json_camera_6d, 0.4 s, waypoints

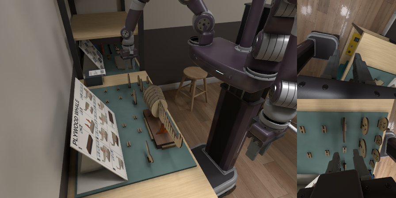R -117 -194 1165, 1 81 59, 89 -27 36, 31. L 334 166 576, 0 80 60, -90 26 -35, 32. Base. Camera 708, -1 -80 -59
{"right": {"position": [-0.117, -0.194, 1.165], "rotation": [-0.453, -0.522, 0.723, 0.892, -0.273, 0.361], "gripper": 0.031}, "left": {"position": [0.334, 0.166, 0.576], "rotation": [0.437, 0.536, -0.722, -0.899, 0.261, -0.351], "gripper": 0.032}, "base": [0.000, 0.000, 0.000]}

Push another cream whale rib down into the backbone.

{"right": {"position": [-0.140, -0.207, 1.219], "rotation": [-0.275, -0.572, 0.773, 0.961, -0.171, 0.216], "gripper": 0.031}, "left": {"position": [0.334, 0.166, 0.576], "rotation": [0.437, 0.536, -0.722, -0.899, 0.262, -0.351], "gripper": 0.032}, "base": [0.000, 0.000, 0.000]}
